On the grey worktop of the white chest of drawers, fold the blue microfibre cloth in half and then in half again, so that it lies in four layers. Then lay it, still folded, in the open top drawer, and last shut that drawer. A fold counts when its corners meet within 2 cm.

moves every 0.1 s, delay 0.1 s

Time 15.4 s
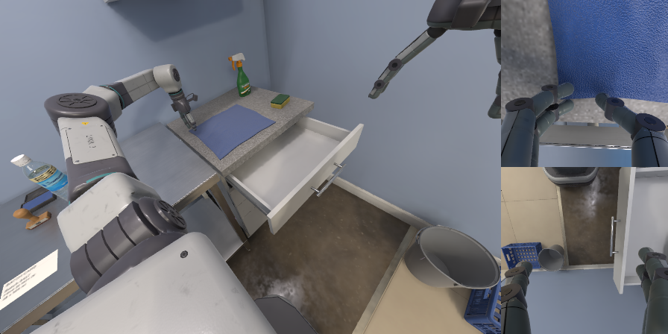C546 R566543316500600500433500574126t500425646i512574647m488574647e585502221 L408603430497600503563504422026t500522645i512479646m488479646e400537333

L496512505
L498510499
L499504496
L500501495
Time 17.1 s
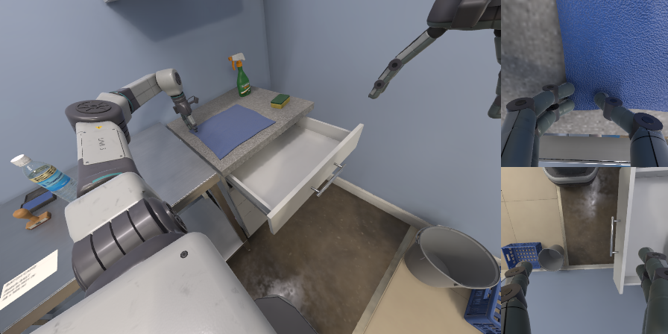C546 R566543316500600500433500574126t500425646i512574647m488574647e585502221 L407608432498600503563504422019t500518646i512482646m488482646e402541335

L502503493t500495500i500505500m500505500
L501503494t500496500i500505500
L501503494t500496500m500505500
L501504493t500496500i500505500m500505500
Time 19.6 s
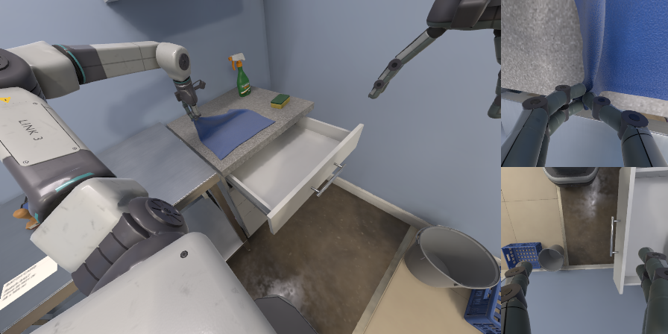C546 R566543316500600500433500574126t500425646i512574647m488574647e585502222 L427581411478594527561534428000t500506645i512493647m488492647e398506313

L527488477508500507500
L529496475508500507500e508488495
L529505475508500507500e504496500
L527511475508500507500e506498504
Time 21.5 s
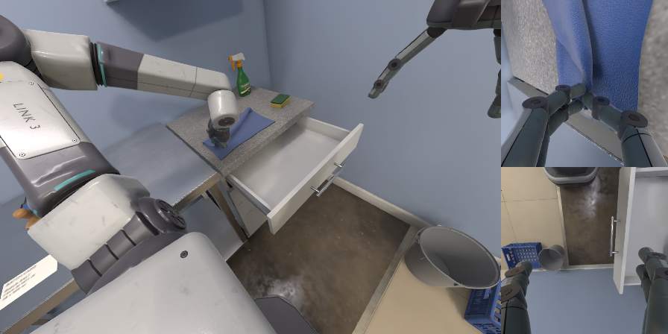C546 R566543316500600500433500574126t500425646i512574647m488574647e585502222 L448598384459577549549564441000t500506645i512493647m488491647e406500316

L500501501
hold
hold
hold
L499502496500499500500
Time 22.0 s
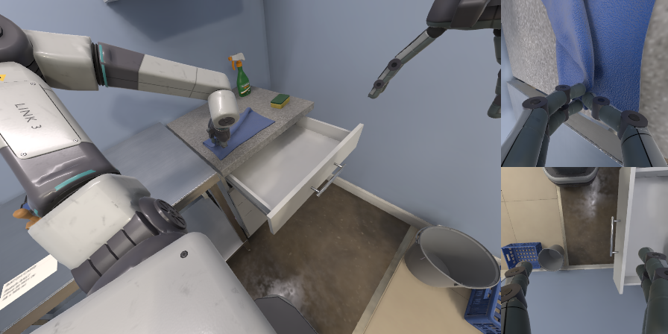C546 R566543316500600500433500574126t500425646i512574647m488574647e585502222 L448599385459577549549564441000t500506645i512493647m488491647e406501316

L498506493499498499500
L498510490499498499500
L498511489498498499500
L497510490498498499500
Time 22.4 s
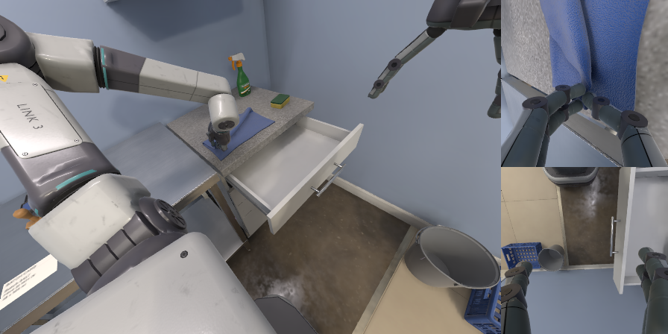C546 R566543316500600500433500574126t500425646i512574647m488574647e585502222 L448602382459578546552562441000t500506645i512493647m488491647e406501317

L498508492499498499500
L499504495
hold
hold
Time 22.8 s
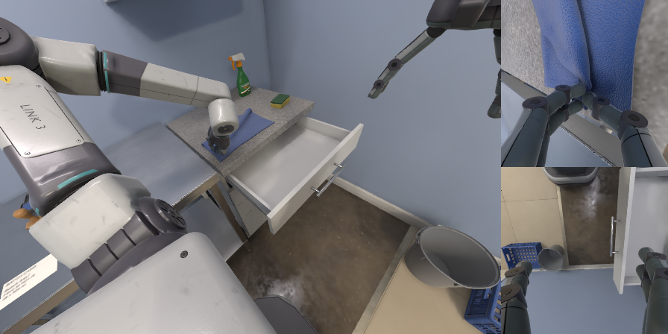C546 R566543316500600500433500574126t500425646i512574647m488574647e585502222 L447604380458579545553561442000t500506645i512493647m488491647e405502317

Lm500522489
Lt500484490i500513493m500515493
Lt500502498i500498498m500500498
Lt500515501i500487500m500489500
Lt500516501i500485500m500487500
Lt500514501i500487501m500488500
Lt500506500i500494500m500495500
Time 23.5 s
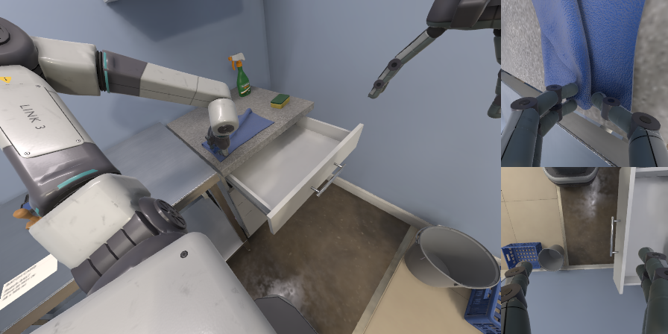C546 R566543316500600500433500574126t500425646i512574647m488574647e585502222 L447604380458579545553561442024t500521645i512480646m488480646e406502317

Lt500501500i500499500
L501499498500500499500
L502492497497500497500t500498500i500502500m500501500
L503483497495499495500t500494498i500504499m500504499
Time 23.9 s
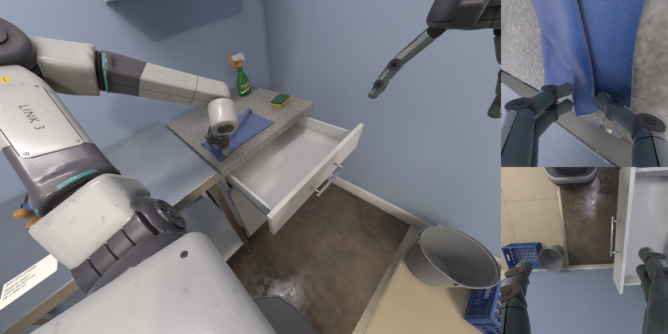C546 R566543316500600500433500574126t500425646i512574647m488574647e585502221 L447603379460581543555559440026t500522645i512479646m488479646e404501315

L503476501493497492500t500500501i500500501m500501500
L504475508492494490500t500501500i500499500m500499500
L504483518493491490500t500503501
L503492526495488491500i500499500
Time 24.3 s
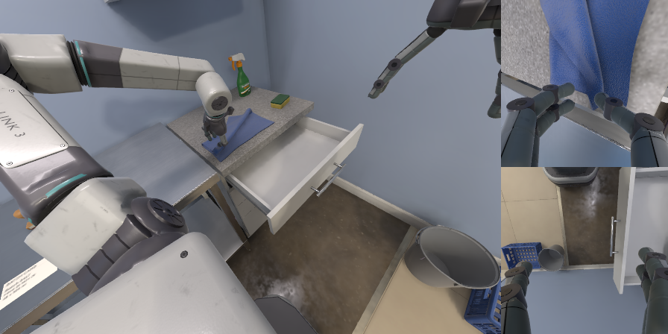C546 R566543316500600500433500574126t500425646i512574647m488574647e585502222 L449594384469590531567544440025t500522645i512480646m488479646e400503313

L502496531496487492500
L502497533497486492500
L501498532498486492500
L502499533498486492500
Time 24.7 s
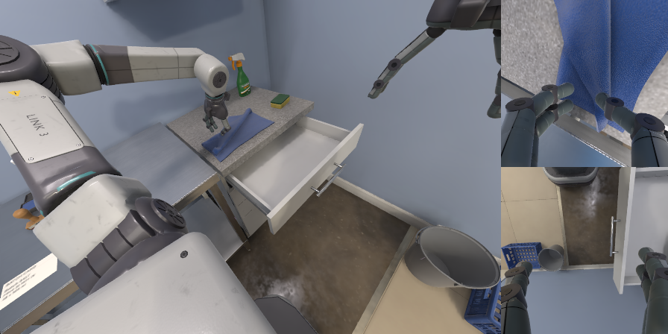C546 R566543316500600500433500574126t500425646i512574647m488574647e585502221 L450592398475595520583532454026t500522646i512479646m488479646e402510321

L502499533497486492500
L502499532497487492500
L501498532498487492500
L501498532498486493500
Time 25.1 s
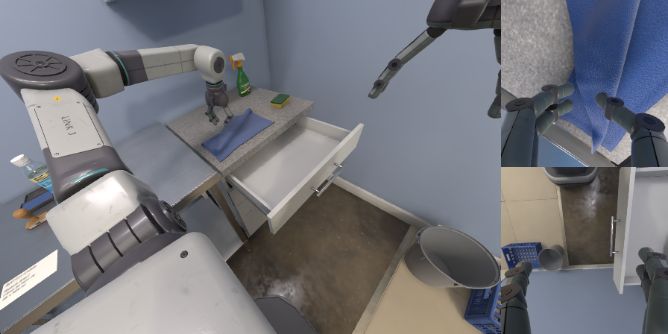C546 R566543316500600500433500574126t500425646i512574647m488574647e585502221 L451592412483598510594519471026t500522646i512479646m488479646e407518331

L501498532498486493500
L502499533498486492500
L502499532498487492500
L501498530498487492500
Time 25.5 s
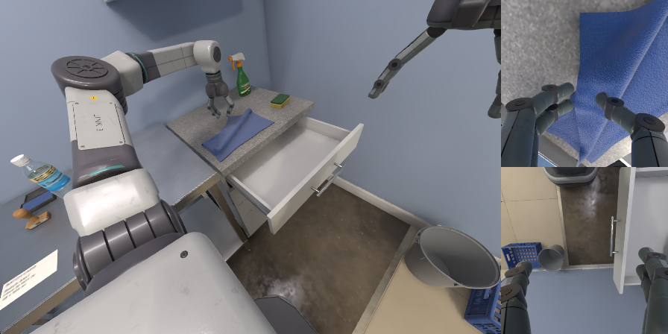C546 R566543316500600500433500574126t500425646i512574647m488574647e585502221 L452591427493600503599507492026t500522646i512479646m488479646e417523339

L501498524498490493500
L501499517499493495500
L501499507500496498500
L501499500
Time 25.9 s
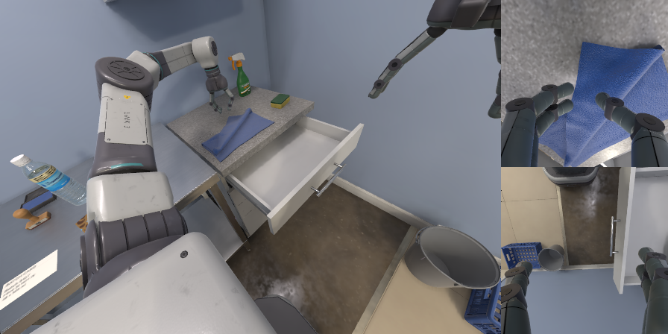C546 R566543316500600500433500574126t500425646i512574647m488574647e585502221 L453591436500600499600500503026t500522646i512479646m488479646e426527344

L501499497501500500500
L500500497
L500501499
L502506505501503501500
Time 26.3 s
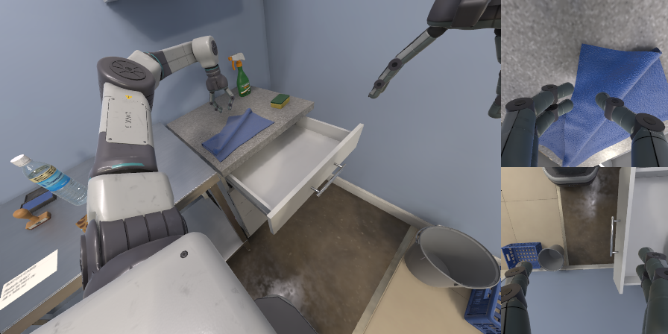C546 R566543316500600500433500574126t500425646i512574647m488574647e585502221 L453591436500600500600500503026t500522646i512479646m488479646e426527345

L504513512502506502500
L507522518503508502500
L507527521503509503500
L505526514502506502500
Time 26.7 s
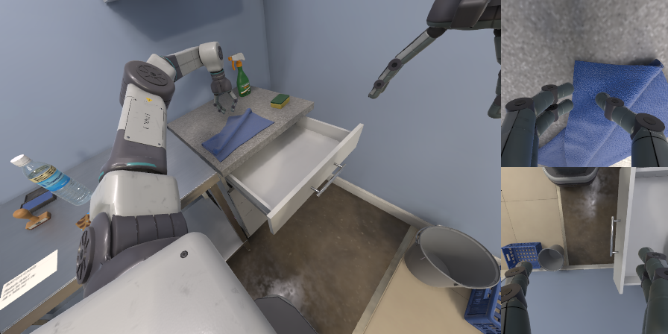C546 R566543316500600500433500574126t500425646i512574647m488574647e585502221 L455599445497600503600503492026t500522646i512479646m488479646e437535350

L503522504502503501500
L500516498
L499511496
L500506496
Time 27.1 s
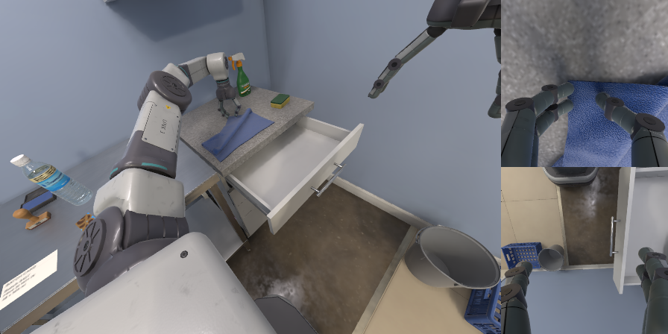C546 R566542316500600500433500574126t500425646i512574647m488574647e585502221 L456607447496600505599504490026t500522646i512479646m488479646e440539351

hold
hold
hold
L499498496
L500496496
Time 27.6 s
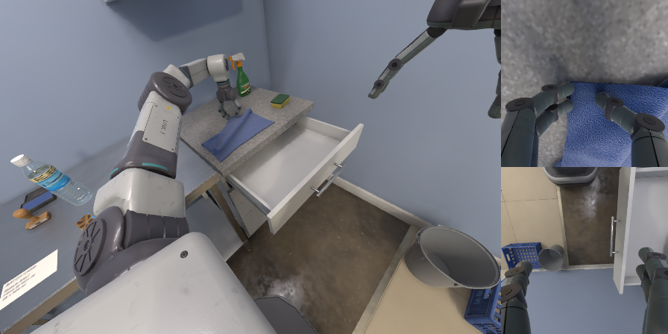C546 R566543316500600500433500574126t500425646i512574647m488574647e585502221 L456607447496600505599504490026t500522645i512479646m488479646e439539351

L502496495
L504498493
L503502493
L500504495
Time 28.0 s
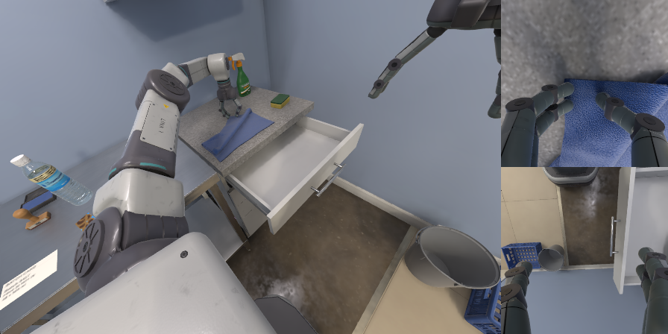C546 R566543316500600500433500574126t500425646i512574647m488574647e585502221 L457607446496600505599504490026t500522646i512479646m488479646e439537351

hold
L500501497
hold
hold
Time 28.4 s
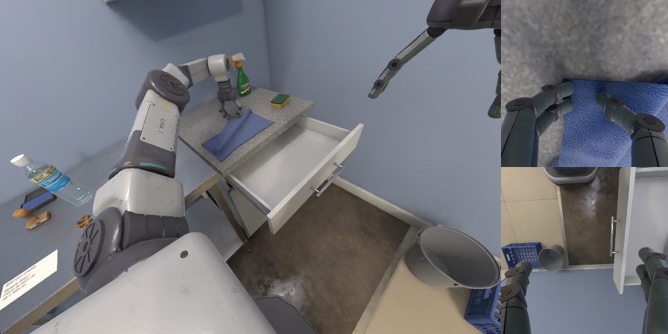C546 R566543316500600500433500574126t500425646i512574647m488574647e585502221 L457607446496600505599504490026t500522646i512479646m488479646e439538351

Lt500497500i500502500m500502500
L501501496t500495500i500505500m500504500
L501502496t500495500
L502502496t500495500i500505500m500504500
L502503496t500495500i500505500m500504500
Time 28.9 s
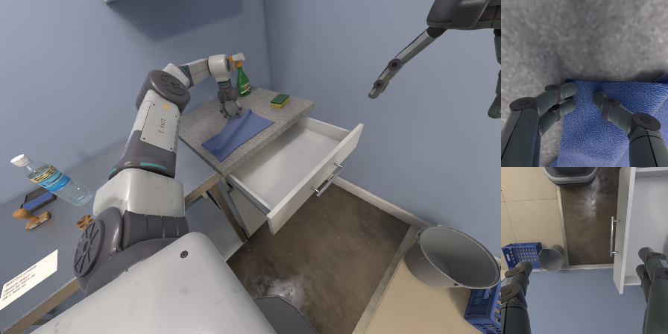C546 R566543316500600500433500574126t500425646i512574647m488574647e585502221 L458608446496600505599504490017t500517645i512484647m488482646e439538351

L502503496t500495500i500505500m500504500
L502503496t500496500i500505500m500504500
L502503497t500496500i500505500m500504500
L502503497t500496500i500505500m500504500
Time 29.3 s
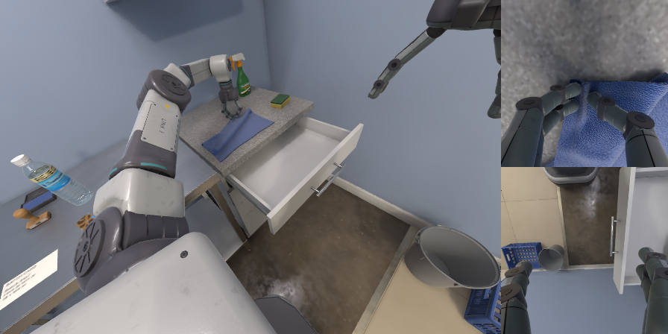C546 R566543316500600500433500574126t500425646i512574647m488574647e585502222 L459608446496600505599504490006t500511645i512489647m488487646e440538351

L502503496t500496501i500505500m500504501
L502503496t500496501i500505500m500504501
Lt500496500i500506499m500504500
Lt500494500i500507499m500506500
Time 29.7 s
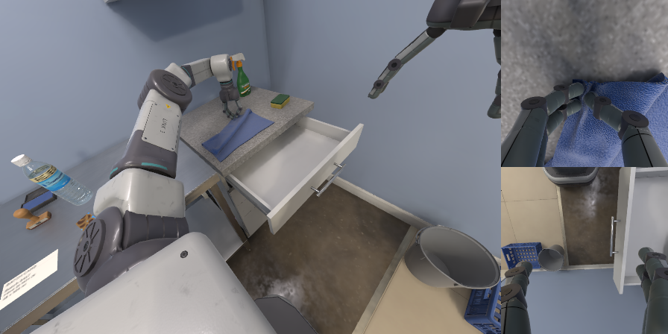C546 R566543316500600500433500574126t500425646i512574647m488574647e585502222 L460607446496600505599504490000t500507647i512491648m488490648e440538351

Lt500499500i500503499m500506500
Lt500497499i500504498m500502499
Lt500487493i500513494m500511495
L501498495t500477487i500521490m500518491
L503493491500500502500t500471482i500526487m500523488
L506485486501500503500
L510474481501500505500
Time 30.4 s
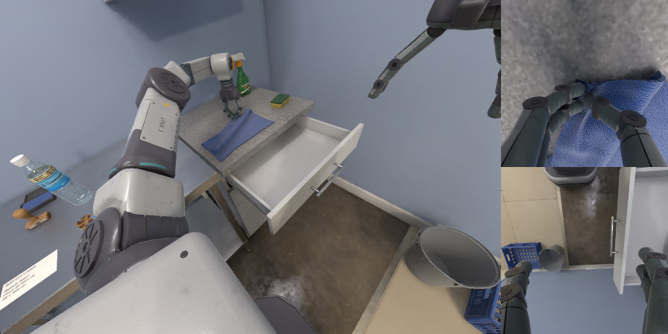C546 R566543316500600500433500574126t500425646i512574647m488574647e585502221 L461606444494600505599506490000t500506646i512492647m488492647e438533349

L512468479501501506500
L515469479501505508500
L515475480501509509500
L515481483501512509500
